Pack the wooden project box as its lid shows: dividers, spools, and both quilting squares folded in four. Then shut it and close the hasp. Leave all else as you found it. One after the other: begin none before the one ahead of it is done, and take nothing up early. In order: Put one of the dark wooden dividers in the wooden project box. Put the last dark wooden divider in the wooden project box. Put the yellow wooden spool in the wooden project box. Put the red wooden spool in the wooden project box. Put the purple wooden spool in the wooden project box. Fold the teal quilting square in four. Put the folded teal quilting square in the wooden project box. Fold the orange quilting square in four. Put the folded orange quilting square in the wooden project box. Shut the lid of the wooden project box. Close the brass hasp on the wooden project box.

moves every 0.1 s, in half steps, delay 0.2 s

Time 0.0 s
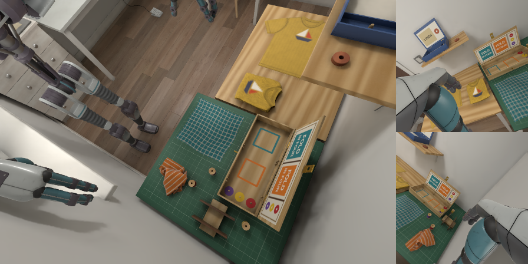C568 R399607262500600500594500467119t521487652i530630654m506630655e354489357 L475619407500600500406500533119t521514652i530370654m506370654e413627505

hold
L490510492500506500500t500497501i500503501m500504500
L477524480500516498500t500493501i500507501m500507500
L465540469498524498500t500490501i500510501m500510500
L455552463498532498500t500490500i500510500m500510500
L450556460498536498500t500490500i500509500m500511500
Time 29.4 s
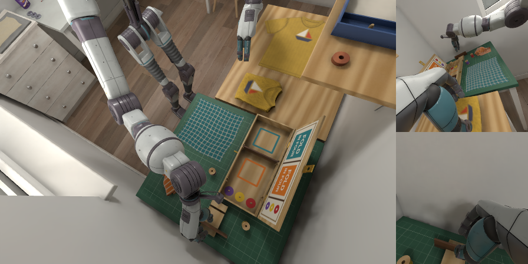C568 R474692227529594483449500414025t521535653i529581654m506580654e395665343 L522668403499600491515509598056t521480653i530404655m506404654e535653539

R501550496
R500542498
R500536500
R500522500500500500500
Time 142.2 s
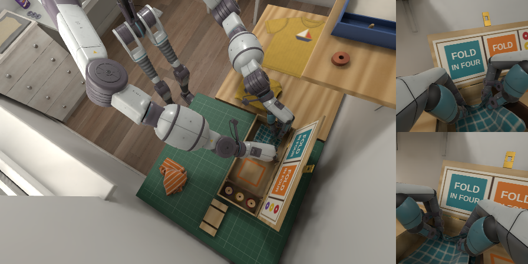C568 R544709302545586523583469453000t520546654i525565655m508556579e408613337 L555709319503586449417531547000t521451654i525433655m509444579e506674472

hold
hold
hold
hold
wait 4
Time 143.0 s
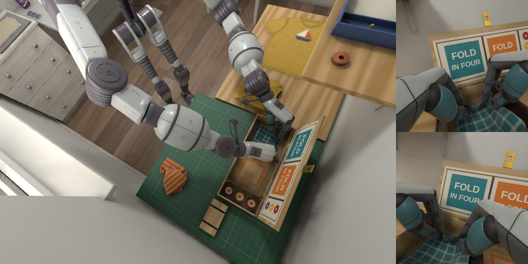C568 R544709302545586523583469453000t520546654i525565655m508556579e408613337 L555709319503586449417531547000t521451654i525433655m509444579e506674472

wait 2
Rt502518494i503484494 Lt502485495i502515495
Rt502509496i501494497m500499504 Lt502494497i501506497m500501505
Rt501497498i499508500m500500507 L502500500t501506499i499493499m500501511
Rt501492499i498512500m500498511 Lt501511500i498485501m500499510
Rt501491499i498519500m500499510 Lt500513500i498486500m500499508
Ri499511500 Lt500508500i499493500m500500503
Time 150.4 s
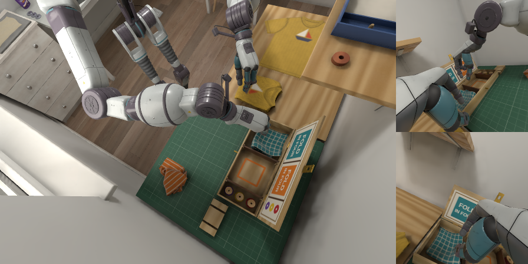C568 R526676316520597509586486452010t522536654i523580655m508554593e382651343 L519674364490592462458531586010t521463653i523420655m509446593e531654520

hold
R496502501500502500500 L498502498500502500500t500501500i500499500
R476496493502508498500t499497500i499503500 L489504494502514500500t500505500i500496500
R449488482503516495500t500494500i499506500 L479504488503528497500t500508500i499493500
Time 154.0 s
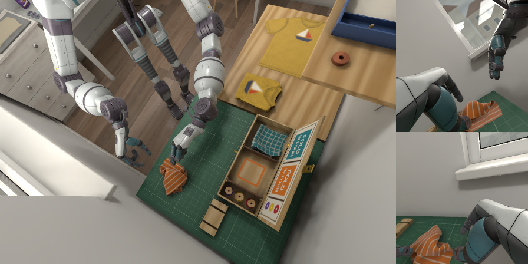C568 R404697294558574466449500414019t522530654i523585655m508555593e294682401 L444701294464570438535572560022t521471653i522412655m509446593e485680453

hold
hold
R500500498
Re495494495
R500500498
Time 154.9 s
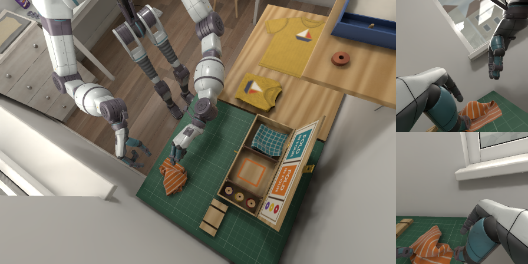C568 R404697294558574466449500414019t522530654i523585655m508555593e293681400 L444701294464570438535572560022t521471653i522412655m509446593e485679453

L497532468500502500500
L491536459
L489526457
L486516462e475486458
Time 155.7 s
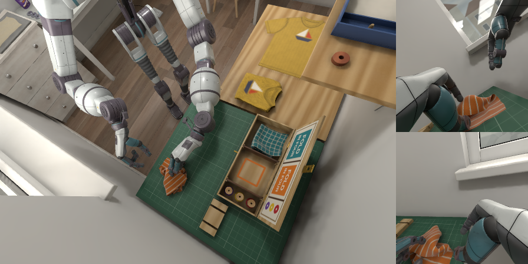C568 R404697294558574466449500414019t522530654i523585655m508555593e293681400 L440708281463569439536572560022t521471653i522412655m509446593e474676439

Le503496493
hold
hold
hold
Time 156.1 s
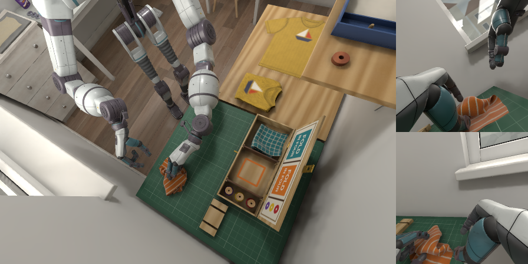C568 R404697294558574466449500414019t522530654i523585655m508555593e293681400 L438708279463570439536572560022t521471653i522412655m509446593e475674437

hold
Lt500496500i500504500
Lt500495500i501505500
Lt500495500i501506500
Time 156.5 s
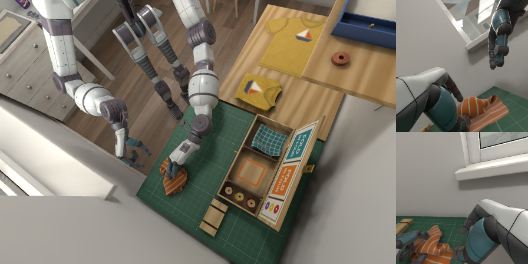C568 R404697294558574466449500414019t522530654i523585655m508555593e293681400 L438708279463570439536572560021t521470653i522413655m509446592e475674437

Lt500496500i501505500
Lt500497500i500505500
Lt500497500i500505500
Lt500497500i501505500
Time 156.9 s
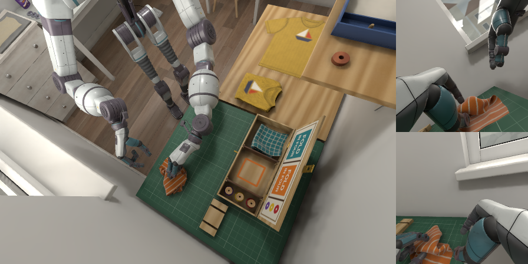C568 R404697294558574466449500414019t522530654i523585655m508555593e293681400 L438708279463570439536572560012t522465653i523420655m509446592e475674437

Lt500496500i501505500
Lt500496500i501505500
Lt499496500i500505500
Lt499496500i500505500
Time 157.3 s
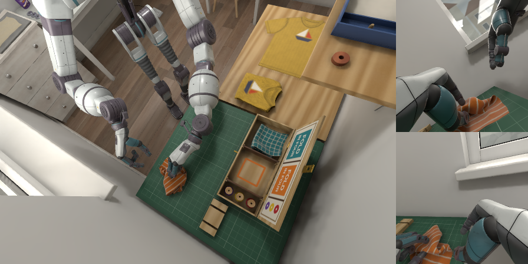C568 R404697294558574466449500414019t522530654i523585655m508555593e293681400 L438708279463570439536572560004t522461653i524426655m509446592e475674437

Lt500496500i501505500
Lt500496500i500506500
Lt500496500i500506499
Lt500496500i501506499
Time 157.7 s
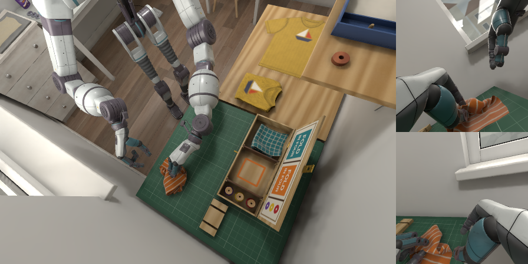C568 R404697294558574466449500414019t522530654i523585655m508555593e293681400 L438708279463570439536572560000t521456653i525432656m509446592e475674437

Lt500495500i501505499
Lt501495498i501507498
Lt502485495i503517494m500500497
Lt503476491i505526489m500501496
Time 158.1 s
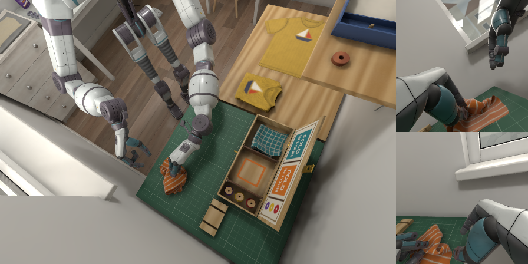C568 R404697294558574466449500414019t522530654i523585655m508555593e293681400 L438708279463570439536572560000t521455654i525436655m509446592e475674437

Lt503472489i505528487m500500496
Lm500500496
Lm500500496
Lm500500496
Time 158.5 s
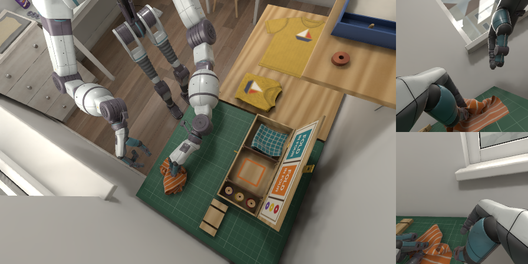C568 R404697294558574466449500414019t522530654i523585655m508555593e293681400 L438708279463570439536572560000t521456654i526438654m509446588e475674437

Lm500500496
Lm500500496
L500496498502502500500m500500496
L499484494513506501500m500499497e536464478
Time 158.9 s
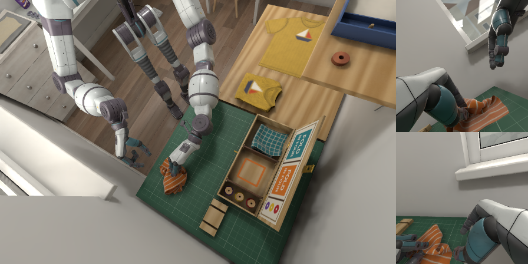C568 R404697294558574466449500414019t522530654i523585655m508555593e293681400 L438708279463570439536572560000t521456654i526438654m509446582e475674437

L497472488523512501500e564430457
L497466486531514501500m500499499e563410443
L494470483535514501500m500499499e543408435
L490466472534512497500e520396422
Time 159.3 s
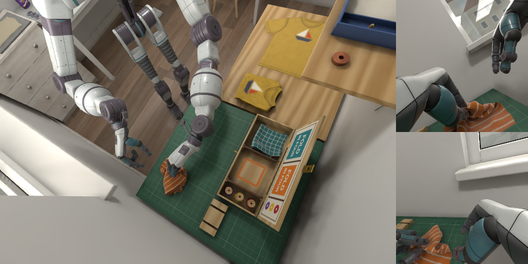C568 R404697294558574466449500414019t522530654i523585655m508555593e293681400 L437704278459577452539563567000t521456654i526438654m509445579e484662430

L483470459535510492500e495386409
L478470445532506487500e464380401
L477478442528502486500e432392404
L480480447521500485500
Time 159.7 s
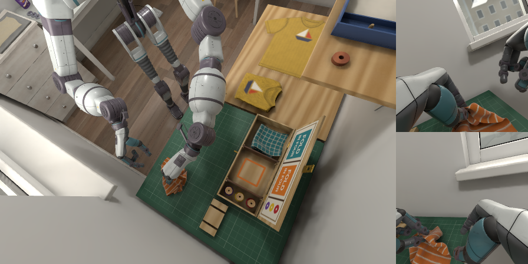C568 R404697294557574466449500414019t522530654i523585655m508555593e293682400 L434698271459588474547544577000t521456654i526438654m509444578e483640412

L483484461516498488500
L491492479509498492500
L498496492
hold
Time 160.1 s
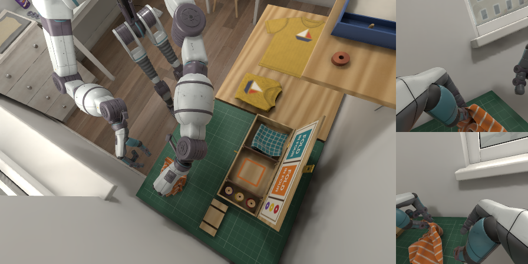C568 R404697294558574466449500414019t522530654i523585655m508555593e293681400 L431695263466593485549531581000t521456654i526438654m509444578e467627399

hold
hold
hold
hold
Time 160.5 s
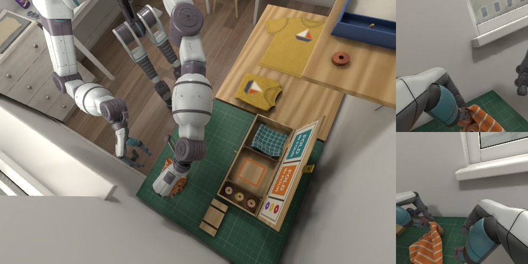C568 R404697294558574466449500414019t522530654i523585655m508555593e293681400 L431695263467593485549531581000t521456654i526438654m509444578e467626399

L498500498
hold
hold
hold
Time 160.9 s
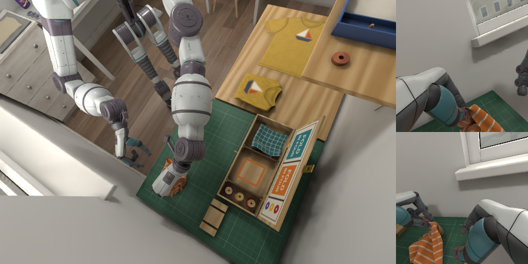C568 R404697294558574466449500414019t522530654i523585655m508555593e293681400 L431695263467593485549531581000t521456654i526438654m509444578e466626399

hold
hold
hold
hold
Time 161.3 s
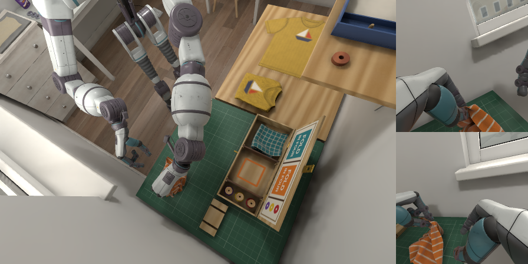C568 R404697294558574466449500414019t522530654i523585655m508555593e293681400 L431695263467593485549531581000t521456654i526438654m509444578e466626399

hold
hold
hold
hold
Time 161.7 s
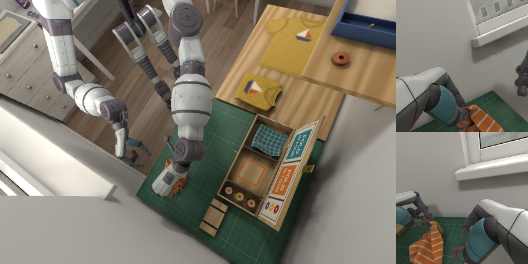C568 R404697294558574466449500414019t522530654i523585655m508555593e293681400 L431695263467593485549531581000t521456654i526438654m509444578e466626399

hold
hold
hold
hold
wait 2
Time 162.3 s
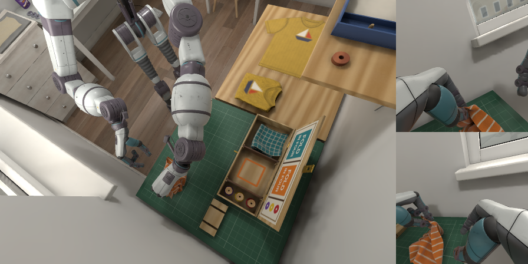C568 R404697294558574466449500414019t522530654i523585655m508555593e293681400 L431695263467593485549531581000t521456654i526438654m509444578e466626399

hold
hold
hold
hold
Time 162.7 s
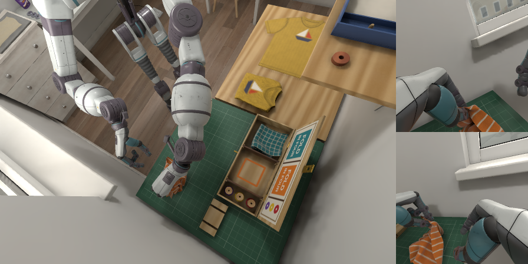C568 R404697294558574466449500414019t522530654i523585655m508555593e293681400 L431695263467593485549531581000t521456654i526438654m509444578e466626399

hold
hold
hold
hold
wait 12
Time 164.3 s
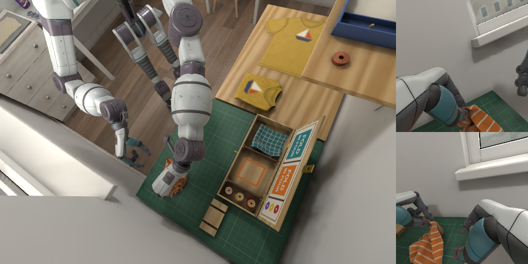C568 R404697294558574466449500414019t522530654i523585655m508555593e293681400 L431695263467593485549531581000t521456654i526438654m509444578e466626399

hold
R523510503503498505500
R550520505507498513500t500497500i500503500
R577530508510498518500
R590536507511498520500e590522454
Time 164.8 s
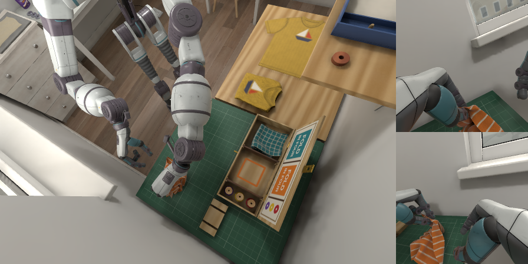C568 R408699294555577468450500414020t522530654i523586655m508555593e298683397 L430695263467593485549531581000t521456654i526438654m509444578e466626399

R579536507510498518500
R558532504507498515500
R535532501
R520534498503498503500
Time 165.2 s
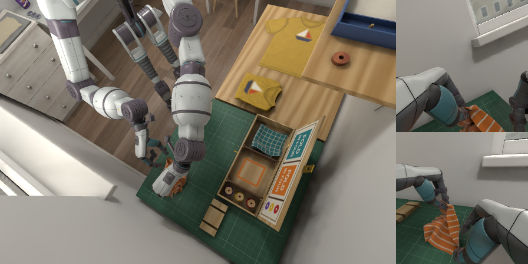C568 R424707296545586474451499413023t521528654i523588655m508554593e315687389 L431695262467593485549531581000t521456654i526438654m509444578e466626399

R512534497
R509530496
R505518497
Re498498498
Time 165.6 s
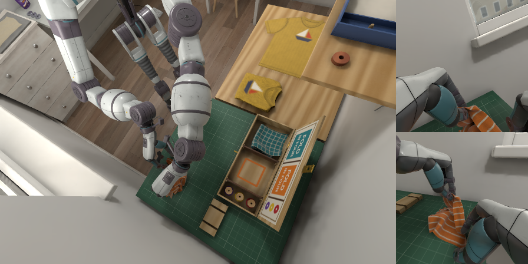C568 R427714295543587476451500413023t521528654i523588655m508554593e319689390 L430695263467593485549531581000t521456654i526438654m509444578e466626399

hold
Ri499501500
hold
Rt499499500
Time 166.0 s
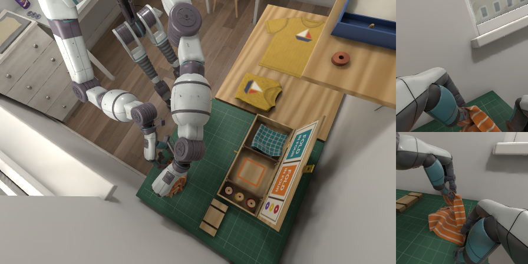C568 R427714295544587476452500412023t522528653i523588655m508554593e319688389 L430695263467593485549531581000t521456654i526438654m509444578e466626399

hold
Ri499501499
Rt499498499
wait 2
Rt499500501
Rt499503501i500498501
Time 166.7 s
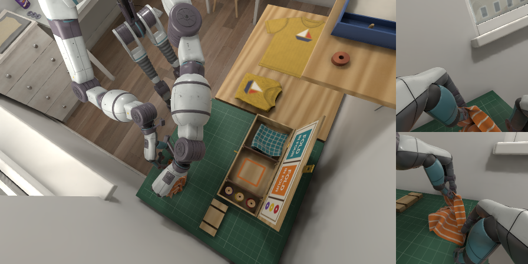C568 R427714295544587476452500413024t522527652i522589654m508554593e319688389 L431695263467593485549531581000t520456654i526438654m509444578e466626399

hold
Rt499505500i500496500
Rt500506500i501494500
Ri501494500
Rt500506499i501495500
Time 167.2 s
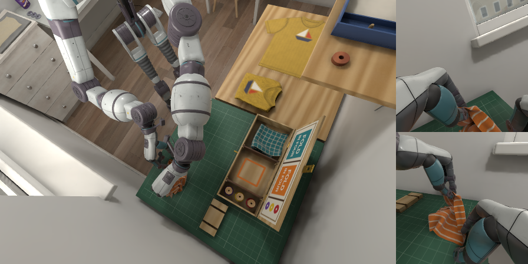C568 R427714295544587476452500412021t522529654i522586655m508554593e319688389 L431695263467593485549531581000t520456654i526438654m509444578e466626399

Rt499507499i500494500
Ri500495500
Ri500495500
Rt499506500i501494500
